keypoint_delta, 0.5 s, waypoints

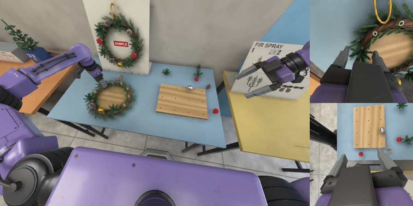R 381 341 293, -57 82 1, 2 0 100, 94. L -353 512 465, 0 100 0, 74 0 -67, 71. Base. Camera 576, 0 86 52, 100 0 0

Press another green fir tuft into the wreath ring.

R500500501 L500499500510500491491501508 B500500500
